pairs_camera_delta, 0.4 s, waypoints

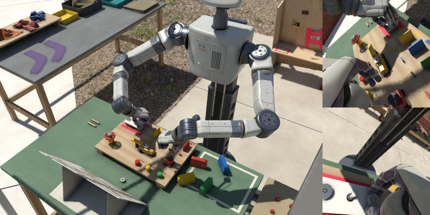R -110 87 1573, 2 76 65, 82 -39 42, 19, tips 15 30 125, 24 64 125, 6 63 126, -10 41 66, -22 39 59. L 35 188 1346, 2 75 66, 82 36 -44, 41, tips 15 -19 124, 24 -75 126, 7 -74 125, -10 -40 66, -22 -39 60. Base. Camera 2013, -3 -76 -65

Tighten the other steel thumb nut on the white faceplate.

R: position x=+0 y=+1 z=+3 rotation rx=+0.5 ry=+15.5 rz=+13.5 grip=-6 thumb thumb_x=+0 thumb_y=+7 thumb_z=+0 index index_x=-1 index_y=+1 index_z=+0 middle middle_x=+0 middle_y=+0 middle_z=-1 ring ring_x=+0 ring_y=+0 ring_z=+0 little little_x=+0 little_y=+0 little_z=+0 | L: position x=+0 y=+0 z=+0 grip=+1 thumb thumb_x=+0 thumb_y=+0 thumb_z=+0 index index_x=+0 index_y=+0 index_z=+0 middle middle_x=+0 middle_y=+0 middle_z=+0 ring ring_x=+0 ring_y=+0 ring_z=+0 little little_x=+0 little_y=+0 little_z=+0 | base forward=+0 left=+0 turn_left=+0.0
